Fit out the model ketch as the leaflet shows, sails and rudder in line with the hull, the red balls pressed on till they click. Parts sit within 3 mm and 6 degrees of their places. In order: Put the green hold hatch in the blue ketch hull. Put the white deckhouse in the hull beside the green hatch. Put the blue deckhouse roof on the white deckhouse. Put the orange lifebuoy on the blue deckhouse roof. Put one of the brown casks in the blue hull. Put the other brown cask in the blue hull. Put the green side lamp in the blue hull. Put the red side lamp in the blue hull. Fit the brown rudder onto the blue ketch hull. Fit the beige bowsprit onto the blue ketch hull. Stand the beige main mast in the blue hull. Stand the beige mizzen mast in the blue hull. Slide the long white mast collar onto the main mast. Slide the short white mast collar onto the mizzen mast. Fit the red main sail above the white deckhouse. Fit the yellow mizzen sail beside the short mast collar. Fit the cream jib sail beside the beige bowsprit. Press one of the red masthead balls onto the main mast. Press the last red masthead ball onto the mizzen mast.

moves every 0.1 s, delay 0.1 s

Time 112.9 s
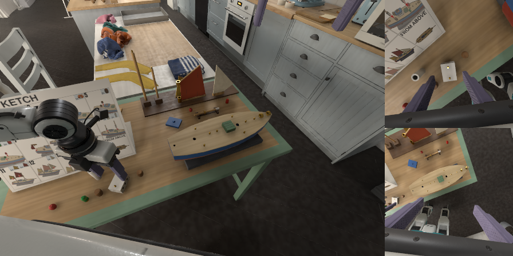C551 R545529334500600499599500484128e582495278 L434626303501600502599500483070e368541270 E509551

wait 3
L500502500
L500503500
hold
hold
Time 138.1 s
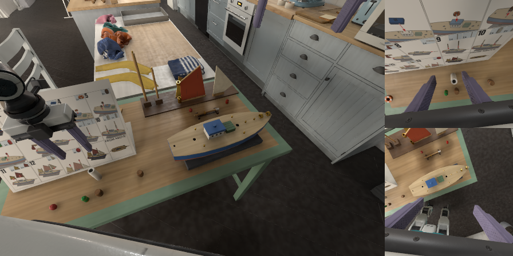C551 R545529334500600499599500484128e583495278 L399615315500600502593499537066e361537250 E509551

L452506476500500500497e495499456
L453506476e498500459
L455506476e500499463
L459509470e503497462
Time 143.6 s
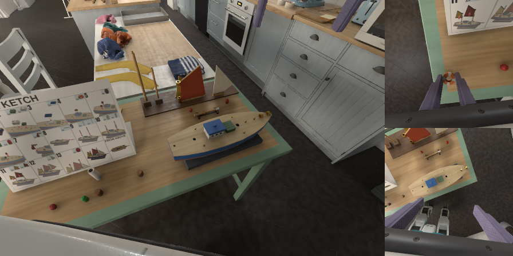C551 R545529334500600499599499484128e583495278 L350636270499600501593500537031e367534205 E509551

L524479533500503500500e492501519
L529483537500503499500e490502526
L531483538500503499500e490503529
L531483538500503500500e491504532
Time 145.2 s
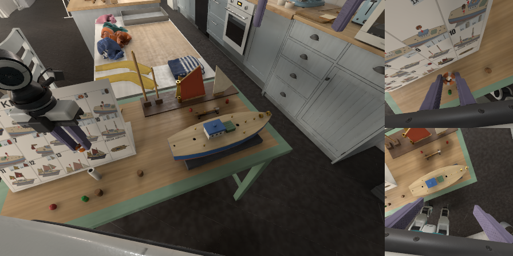C551 R545529334500600499599499484128e583495278 L415609322500600501600500503031e367537267 E509551

L546492519500509500500
L546493516500510500500
L547494514501510499500
L549495511501510499500e529496535
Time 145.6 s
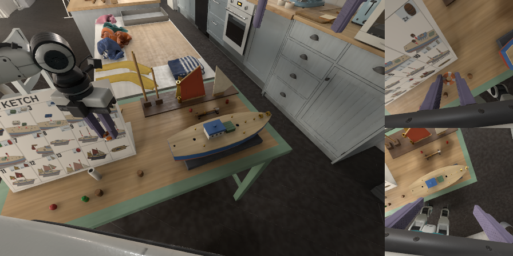C551 R545529334500600499599499484128e583495278 L435605330500600501599500489031e377537285 E509551

L551495510500511500500e533495535
L552495510500511500500e536496534
L551496509500511499500e537498530
L550495508501511499500e539498527
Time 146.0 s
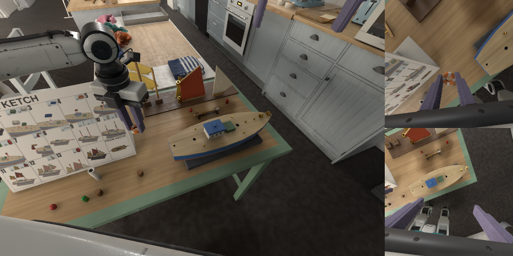C551 R545529334500600499599499484128e583495278 L458603335500600501596500473031e393535300 E509551

L550495508501511499500e541497524
L551495509501510499500
L550496509500510499500
L550496508500511500500
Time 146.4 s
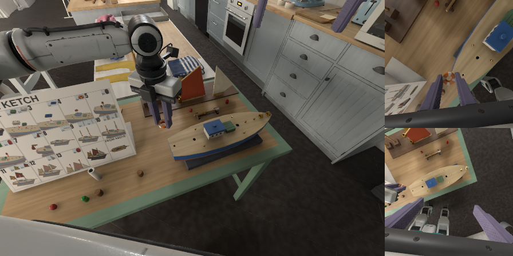C551 R545529334500600499599499484128e583495278 L480601338501600501591500458031e412534310 E509551

L550497507501511500500
L551501505501510499500
L550505503501509499500e546500505
L542508502501507499500
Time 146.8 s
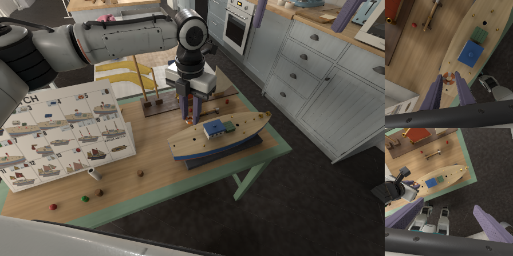C551 R545529334500600499599499484128e583495278 L502601341501600500583499444031e434534314 E509551

L533509502501505500500
L523508501500503499500
L516505501501502499500
L509503500
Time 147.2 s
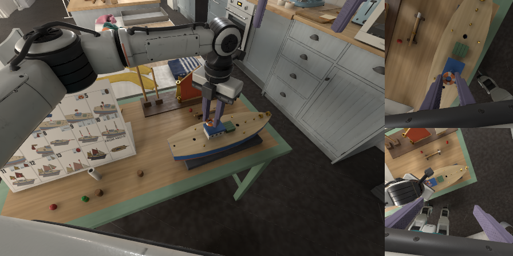C551 R545529334500600499599499484128e583495278 L515604342501600501579499439031e445536314 E509551

L505502500500501500500
hold
hold
hold
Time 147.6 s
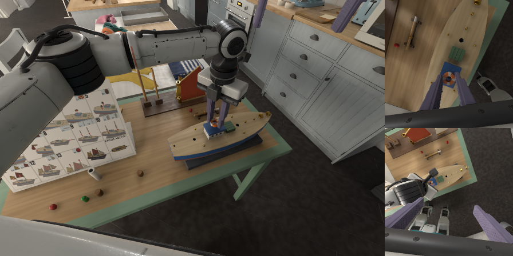C551 R545529334500600499599500484128e583495278 L518605342502600501578499438031e447536314 E509551

L500501500
L500502500
L500503500
L500503501
L500503501
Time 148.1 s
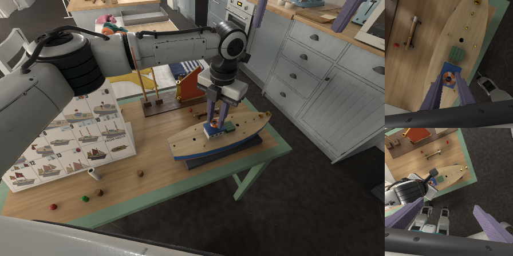C551 R545529334500600499599500484128e583495278 L518606342502600501578499438031e447537314 E509551

L500503500
L500502500
L500502500
hold
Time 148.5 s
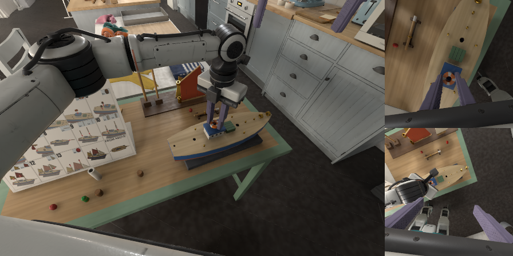C551 R545529334500600499599500484128e583495278 L518607342502600501578499438031e447538314 E509551

hold
hold
L500501500
L500503500
L499504500
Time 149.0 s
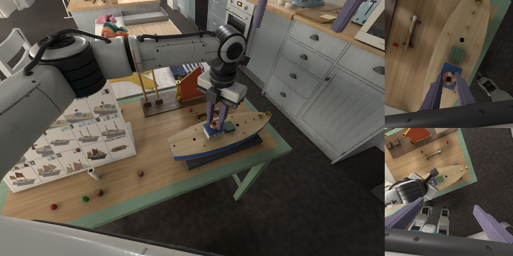C551 R545529334500600499599500484128e583495278 L518608342502600501578499438031e447538314 E509551

L500504501
hold
L500501500
hold
hold
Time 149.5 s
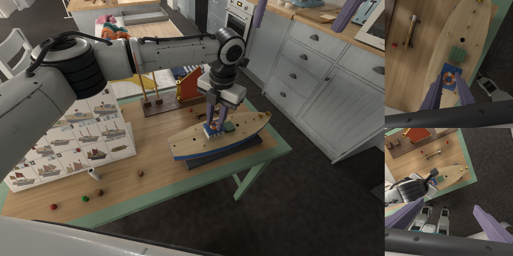C551 R545529334500600499599500484128e583495278 L518609342502600501578499438031e447538314 E509551

L500501500500500500514
L500501500500500500513
hold
hold
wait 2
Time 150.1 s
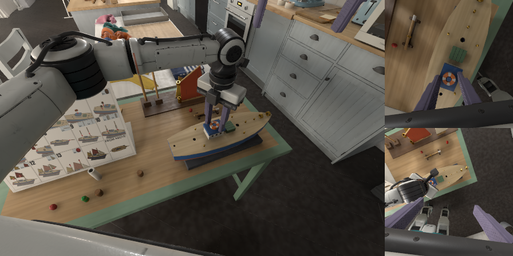C551 R545529334500600499599500484128e583495278 L518609342502600501578499438044e447539314 E509551

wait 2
L499490499
L496480498
L485479494500498500500
L471485488500497500500e467489502
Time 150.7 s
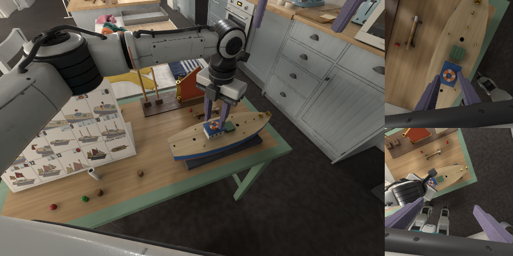C551 R545529334500600499599500484128e583495278 L514603341502600501579500438044e443536314 E509551

L460494484500496500500e456493500
L454500482499496500500e451499497
L451504480499495500500e450502494
L451506479499495501500e450502490
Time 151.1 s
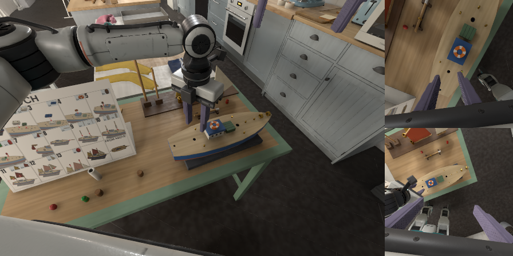C551 R545529334500600499599500484128e583495278 L496601333502600502583499444044e422534313 E509551

L452508478499494501500
L453510478499493501500
L454511477499493501500
L454511476499494500500
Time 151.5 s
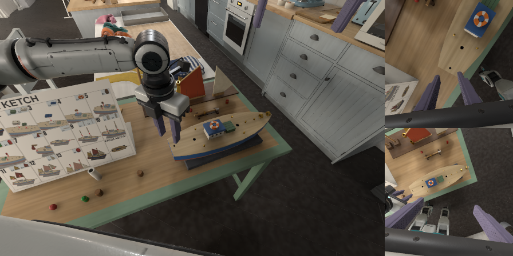C551 R545529334500600499599500484128e583495278 L475605323502600502588500452044e401536305 E509551

L455513478499493500500
L457517480499493501500
L465527485499496501500
L474537489e481510481
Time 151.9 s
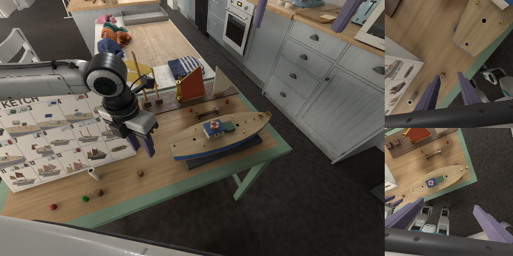C551 R545529334500600499599500484128e583495278 L457613315502600502592499460044e384540293 E509551

L482538492
L487532495
L492524497
L495518499
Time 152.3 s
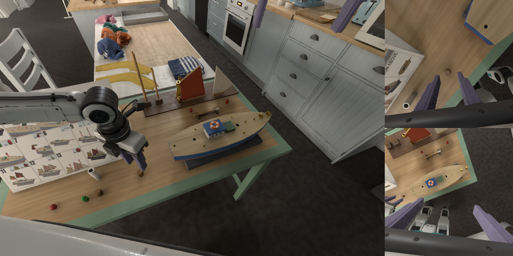C551 R545529334500600499599500484128e583495278 L451628312501600501592499460044e381544288 E509551

L496511499
L498506499
hold
L500500500
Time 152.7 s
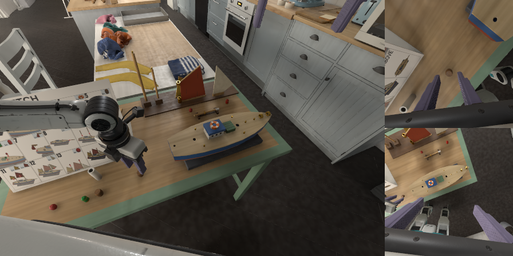C551 R545529334500600499599500484128e583495278 L450631312501600501592499460044e380545288 E509551

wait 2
L500506500500500500503
L501513500500499500496
L500519500
L499523501
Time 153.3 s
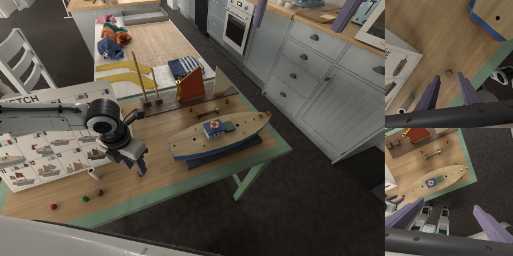C551 R545529334500600499599500484128e583495278 L450635312501600501592499461044e381548288 E509551

L500520500500500500496
L500515499
L500510500500500500496
L500506500500500500496
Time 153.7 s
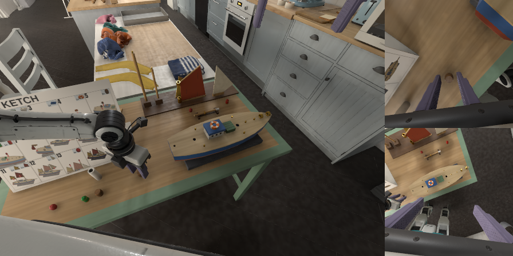C551 R545529334500600499599500484128e583495278 L450643312501600501592499461043e382551289 E509551

hold
hold
hold
L500500500500500500496
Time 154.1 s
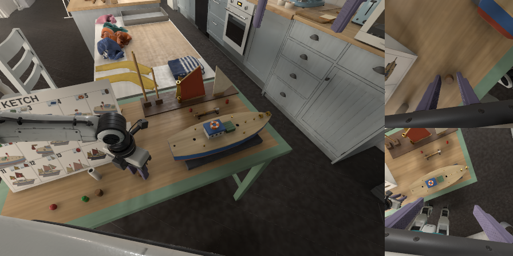C551 R545529334500600499599500484128e583495278 L450644312501600501592499461040e382551289 E509551

hold
hold
L500500500500500500496
hold
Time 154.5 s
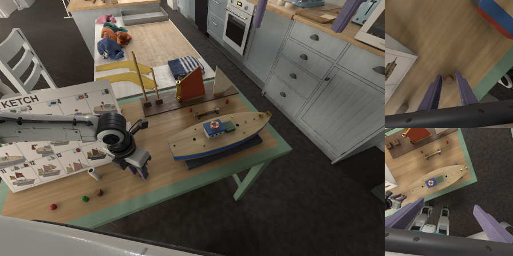C551 R545529334500600499599500484128e583495278 L450644312501600501592499461033e382551289 E509551

L500500500500500500496
hold
L500500500500500500496
hold
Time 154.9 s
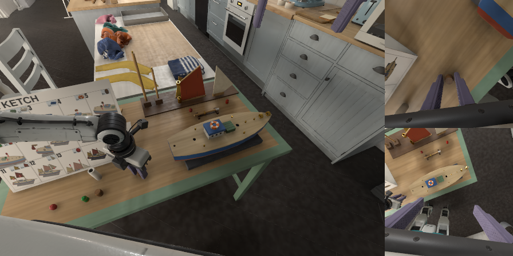C551 R545529334500600499599500484128e583495278 L450644312501600501592499461024e382551289 E509551

L500500500500500500496
hold
L500500500500500500496
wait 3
L500489500
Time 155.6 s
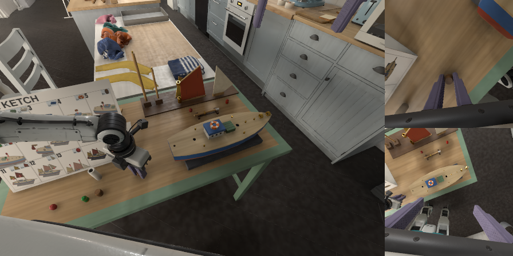C551 R545529334500600499599500484128e583495278 L450644312501600501592499461022e382551289 E509551

L500476501e497488500
L500463501e496482499
L502455502
L509455508500505500500
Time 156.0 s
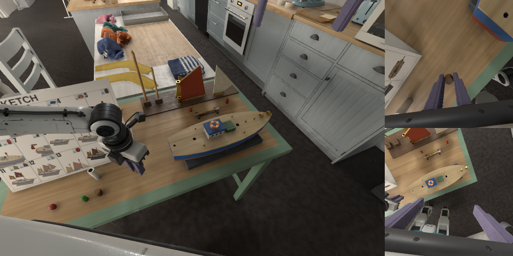C551 R545529334500600499599500484128e583495278 L450631312501600501592499461022e380544288 E509551

L517460515500510500500
L524463521499513501500
L528467523500515501500
L531474523500516500500
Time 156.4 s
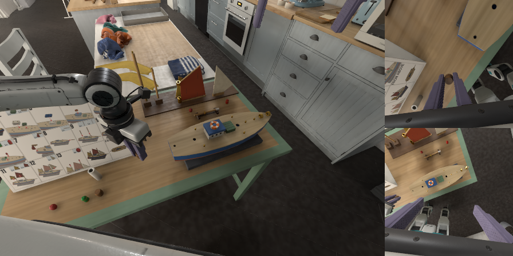C551 R545529334500600499599499484128e583495278 L458614319501600501585500447022e388539296 E509551

L532482523500516499500
L534492522500517499500e533494521
L536500521501517500500
L537503521501517500500
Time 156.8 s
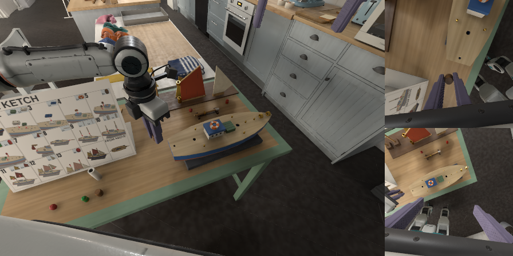C551 R545529334500600499599499484128e583495278 L473607329502600500568499427022e403537306 E509551

L537504520501517499500
L537505521501516499500
L536506521501516500500
L532508519501513500500
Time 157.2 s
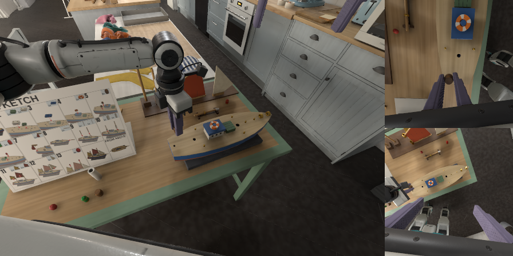C551 R545529334501600499599499484128e583495278 L489609338501600499548499412022e421538312 E509551

L526509515501508499500
L518509511501504499500
L512507508501502500500
L507505505501501500500
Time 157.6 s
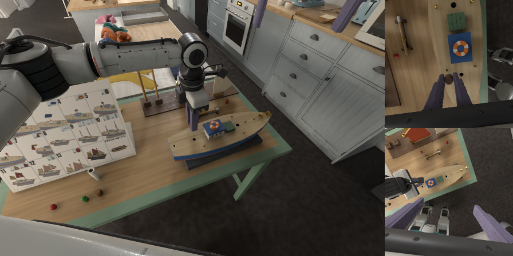C551 R545529334500600499599499484128e583495278 L500613344502600500538499407022e431541314 E509551

L504503503
hold
hold
hold
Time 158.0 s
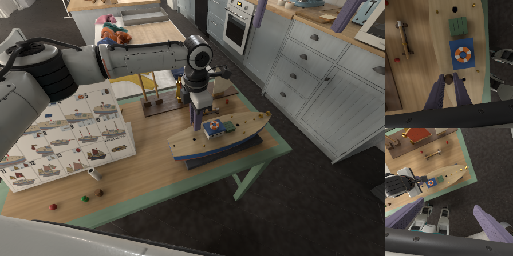C551 R545529334500600499599500484128e583495278 L501614345502600500537500407022e432541314 E509551

L500501500
L501502500
L501503500
L500503500
L500502500
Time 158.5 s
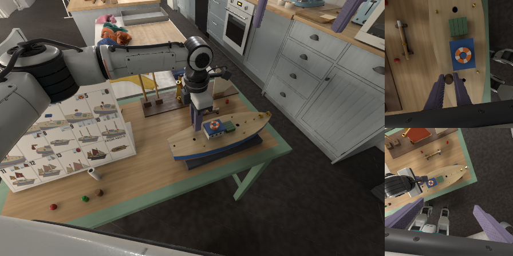C551 R545529334500600499599500484128e583495278 L501615345502600500537500407022e432542314 E509551

L500502500
L500503500
L500503500e500498500
hold
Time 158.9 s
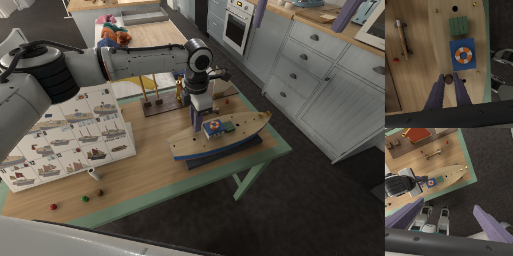C551 R545529334500600499599500484128e583495278 L501616345502600500537500407022e432542314 E509551

hold
hold
L500501501
L500503501
L500504500
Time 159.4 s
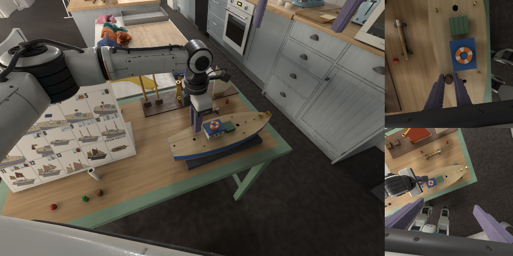C551 R545529334500600499599500484128e583495278 L501616345502600500537500407022e432542314 E509551

L500504500
hold
L500502500
hold
